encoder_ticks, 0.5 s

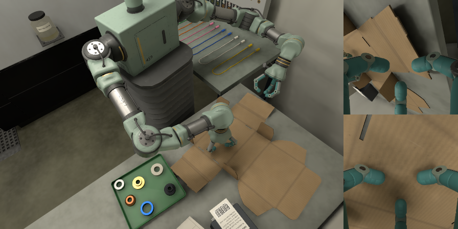R joints 70 17 -90 91 -138 98 136, 479 -17 16, 0 5 -100, 1 100 5, 48, tips 0 -32 133, 27 17 133, -28 16 134. L joints 44 57 -45 86 -110 98 76, 478 313 70, -2 -58 -82, 2 82 -58, 34, tips 0 25 133, 22 -13 133, -22 -13 133. Torso joints 365. Base. Camera 719 -405 869, -49 34 -80, 68 72 -12
2848,2237,1024,3086,474,3162,3598,48,0,-32,133,27,17,133,-28,16,134,2544,2697,1541,3030,799,3164,2914,34,0,25,133,22,-13,133,-22,-13,133,365,0,0,2048

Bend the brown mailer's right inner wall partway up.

2838,2308,1073,2963,561,3082,3418,48,0,-31,133,28,17,132,-28,16,133,2615,2660,1515,3189,706,3197,3113,18,0,17,133,13,-7,133,-14,-8,133,365,0,0,2048
